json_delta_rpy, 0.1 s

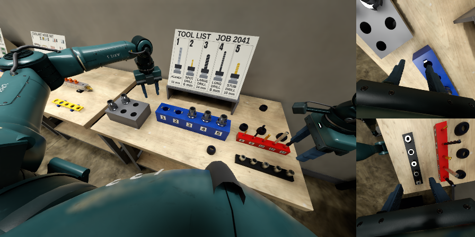R 389 -294 991, 0 0 -100, 100 -6 0, 60. L 529 289 977, 0 0 -100, 64 -77 0, 48. Base. Head 17 48. Camera 104 23 1336, 63 19 -75, 29 -96 0

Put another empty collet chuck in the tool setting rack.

{"left": {"position": {"x": 0.0, "y": 18.5, "z": -0.1}}}
